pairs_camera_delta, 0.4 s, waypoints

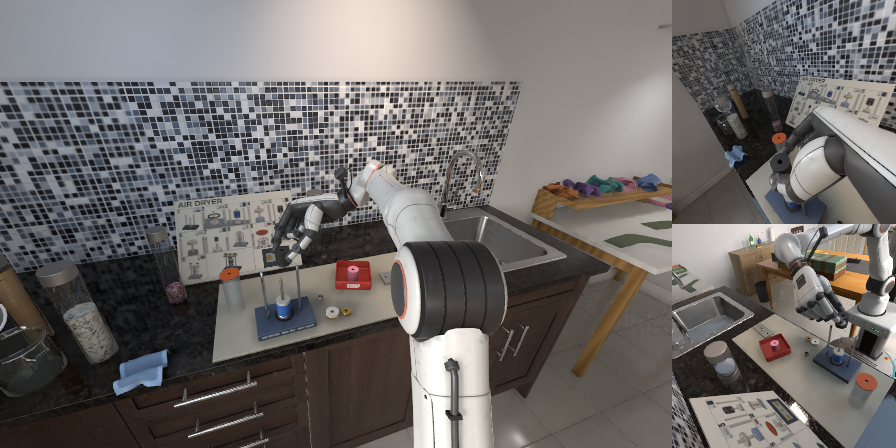R -132 67 702, -48 86 -15, -74 -31 60, 18, tips 21 40 176, 21 93 178, 10 64 89, -14 60 80, -31 60 72. Camera 618, 0 -89 -46

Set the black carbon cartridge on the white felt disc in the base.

position x=-12 y=+32 z=+13 rotation rx=+0.2 ry=-0.8 rz=-0.2 grip=-15 thumb thumb_x=+1 thumb_y=+12 thumb_z=-3 index index_x=+2 index_y=-11 index_z=-2 middle middle_x=+0 middle_y=+0 middle_z=+0 ring ring_x=+0 ring_y=+0 ring_z=+0 little little_x=+1 little_y=+0 little_z=+0
